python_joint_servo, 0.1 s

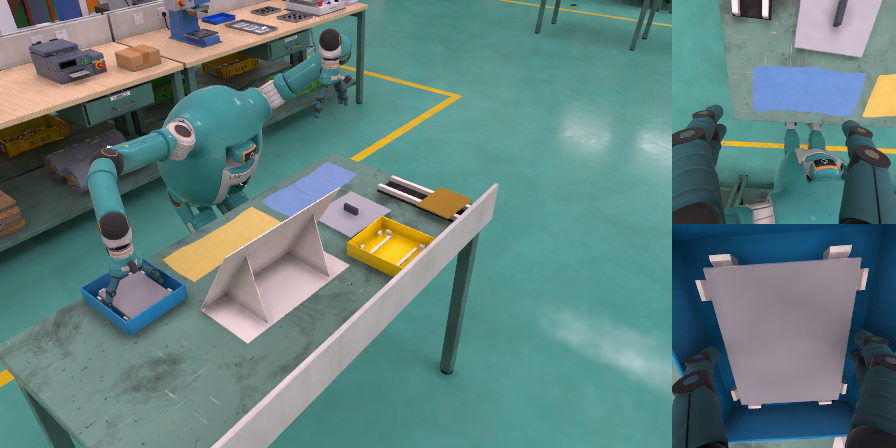R joints 85 105 -75 58 112 -84 -114, 420 -691 30, -2 1 -100, 2 100 1, 126, tips 0 -80 142, 12 81 142, -12 81 142. L joints 147 70 -77 95 -56 111 -26, 439 175 302, 0 0 -100, 0 -100 0, 126, tips 0 75 145, 12 -74 147, -12 -74 147. Torso joints 379. Base. Camera 1561 -1235 1052, -50 65 -57, 79 61 0
right.servo_j([1.492, 1.828, -1.304, 1.013, 1.948, -1.472, -1.995])
right.gripper.move(0.126)
right.move_thumb(0.000, -0.080, 0.142)
right.move_index(0.012, 0.081, 0.142)
right.move_middle(-0.012, 0.081, 0.142)
left.servo_j([2.571, 1.230, -1.342, 1.653, -0.972, 1.942, -0.458])
left.gripper.move(0.126)
left.move_thumb(0.000, 0.075, 0.145)
left.move_index(0.012, -0.074, 0.147)
left.move_middle(-0.012, -0.074, 0.147)
torso.move(0.379)
base.move(0.000, 0.000, 0.000)

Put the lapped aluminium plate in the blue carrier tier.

right.servo_j([1.500, 1.829, -1.297, 1.008, 1.939, -1.485, -1.997])
right.move_thumb(0.000, -0.085, 0.140)
right.move_middle(-0.012, 0.081, 0.143)
